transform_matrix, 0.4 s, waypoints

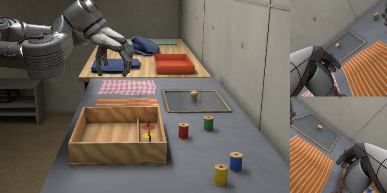R 602 -56 165, 0 -1 -100, 100 -2 1, 70, tips 12 8 134, 25 94 135, 6 94 135, -11 94 131. L 606 139 161, 1 0 -100, -100 1 -1, 67, tips 12 -10 134, 25 -93 136, 6 -94 135, -11 -95 131. Base. Camera 693 -1438 480, 2 96 -28, 100 -2 0
right matrix: 0.017 1.000 0.005 0.602 1.000 -0.017 -0.010 -0.056 -0.010 0.005 -1.000 0.165; gripper: 0.070; thumb: 0.012 0.008 0.134; index: 0.025 0.094 0.135; middle: 0.006 0.094 0.135; ring: -0.011 0.094 0.131
left matrix: -0.011 -1.000 0.009 0.606 -1.000 0.011 0.002 0.139 -0.002 -0.009 -1.000 0.161; gripper: 0.067; thumb: 0.012 -0.010 0.134; index: 0.025 -0.093 0.136; middle: 0.006 -0.094 0.135; ring: -0.011 -0.095 0.131
base: 0.000 0.000 0.000

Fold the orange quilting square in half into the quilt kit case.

right matrix: 0.014 1.000 0.008 0.602 1.000 -0.014 -0.004 -0.038 -0.004 0.008 -1.000 0.160; gripper: 0.069; index: 0.025 0.093 0.135; middle: 0.006 0.093 0.135; ring: -0.011 0.095 0.131
left matrix: -0.012 -1.000 0.009 0.605 -1.000 0.012 0.002 0.138 -0.002 -0.009 -1.000 0.160; gripper: 0.070; thumb: 0.012 -0.008 0.134; index: 0.025 -0.094 0.136; middle: 0.006 -0.093 0.135; ring: -0.011 -0.094 0.131
